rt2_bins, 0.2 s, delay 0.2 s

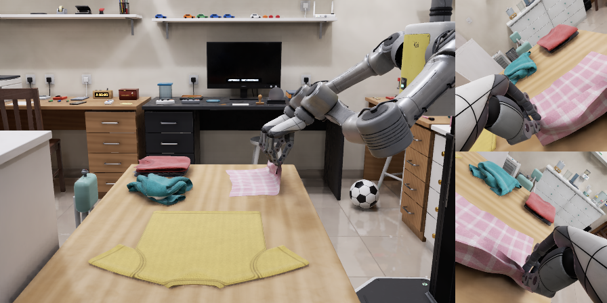R 565 -105 831, 3 0 -100, 100 -6 3, 0, tips 18 45 133, 24 60 135, 7 61 135, -11 55 131. L 559 123 864, 5 0 -100, -100 -1 -5, 0, tips 18 -45 133, 25 -58 135, 6 -58 134, -12 -54 131. Base. Camera 679 1485 1222, 3 -97 -24, -100 -3 0

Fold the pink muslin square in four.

0 135 129 123 128 128 128 255 128 128 128 128 128 128 128 128 128 128 128 128 138 128 119 128 128 128 255 128 128 128 128 128 128 128 128 128 128 128 128 128 128 128
